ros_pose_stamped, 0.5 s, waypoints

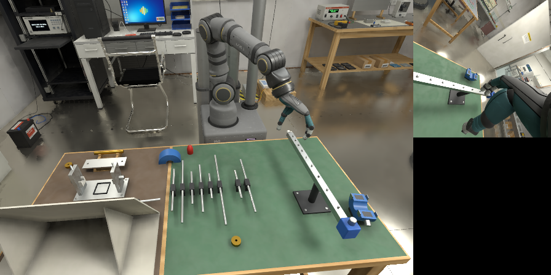R 448 157 222, 18 -13 -98, 65 76 2, 70, tips 13 -2 105, 18 81 106, 3 80 105. Base. Camera 1006 -143 637, -80 5 -60, 8 100 -2
pose: {position: {x: 0.4478, y: 0.1565, z: 0.2221}, orientation: {x: 0.345, y: 0.932, z: -0.030, w: 0.106}}
gripper: {position: 0.0697}
thumb: {thumb_x: 0.0128, thumb_y: -0.0018, thumb_z: 0.1046}
index: {index_x: 0.0176, index_y: 0.0806, index_z: 0.1056}
middle: {middle_x: 0.0035, middle_y: 0.0804, middle_z: 0.1052}
base: {forward: 0.0000, left: 0.0000, turn_left: 0.000}

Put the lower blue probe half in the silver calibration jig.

pose: {position: {x: 0.5092, y: 0.2299, z: 0.1917}, orientation: {x: 0.256, y: 0.956, z: -0.018, w: 0.142}}
gripper: {position: 0.0624}
thumb: {thumb_x: 0.0126, thumb_y: 0.0053, thumb_z: 0.1047}
index: {index_x: 0.0176, index_y: 0.0769, index_z: 0.1056}
middle: {middle_x: 0.0035, middle_y: 0.0777, middle_z: 0.1052}
base: {forward: 0.0000, left: 0.0001, turn_left: 0.000}
